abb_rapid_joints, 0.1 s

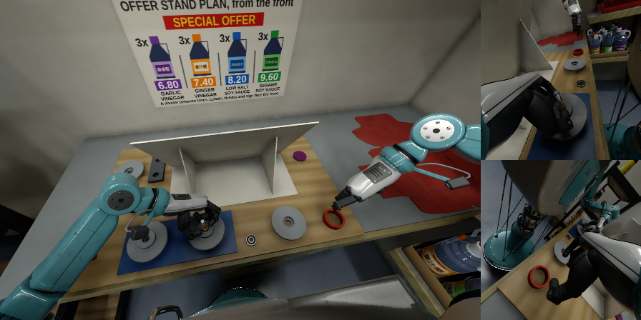R joints 55 91 -64 122 120 -67 -80, 290 -321 112, 0 0 -100, -18 98 0, 35, tips 15 13 111, 15 82 112, 6 43 74. L joints 23 29 -34 122 68 -81 4, 306 47 59, -41 -24 -88, -51 86 0, 10, tips 18 -28 107, 18 -63 108, 6 -44 67. Torso joints 353. Base. Camera 130 -13 526, 65 -11 -75, -16 -99 0
T_ROB_R: MoveAbsJ [55.5,90.7,-64.1,122.0,120.4,-67.3,-79.6], vmax, fine, tool0;
T_ROB_R: g_MoveTo 34.5;
T_ROB_R: Set_thumb [14.8,12.9,111.0];
T_ROB_R: Set_index [15.3,81.6,111.9];
T_ROB_R: Set_middle [6.3,43.3,74.2];
T_ROB_L: MoveAbsJ [23.3,29.5,-34.3,122.3,67.8,-80.8,3.6], vmax, fine, tool0;
T_ROB_L: g_MoveTo 10.0;
T_ROB_L: Set_thumb [17.8,-28.4,107.4];
T_ROB_L: Set_index [18.1,-63.2,108.1];
T_ROB_L: Set_middle [6.3,-43.7,66.7];
Set_torso [353.2];
Set_base [0.0,0.0,0.0];

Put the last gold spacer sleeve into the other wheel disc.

T_ROB_R: g_MoveTo 34.6;
T_ROB_R: Set_thumb [14.7,12.2,111.8];
T_ROB_R: Set_index [15.4,81.6,111.9];
T_ROB_R: Set_middle [6.3,43.6,73.8];
T_ROB_L: MoveAbsJ [24.9,29.6,-33.6,123.9,69.0,-82.4,5.9], vmax, fine, tool0;
T_ROB_L: g_MoveTo 19.8;
T_ROB_L: Set_thumb [16.9,-21.9,106.8];
T_ROB_L: Set_index [17.0,-69.2,107.1];
T_ROB_L: Set_middle [6.3,-43.7,72.7];
